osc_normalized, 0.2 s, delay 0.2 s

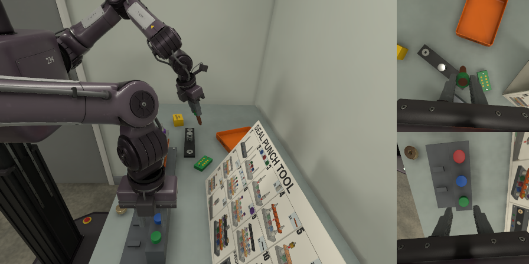R 471 -306 989, -1 1 -100, 100 0 -1, 38. L 577 129 1053, 28 20 -94, 56 -83 0, 24. Base. Camera 551 -583 1401, 4 85 -53, 100 -3 3

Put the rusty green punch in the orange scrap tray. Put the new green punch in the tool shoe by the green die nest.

[-0.002, 0.003, -0.142, 0.000, 0.000, 0.000, 0.31, 0.238, 0.129, -0.144, 0.095, -0.159, -0.097, 1.00, 0.000, 0.000, 0.000]
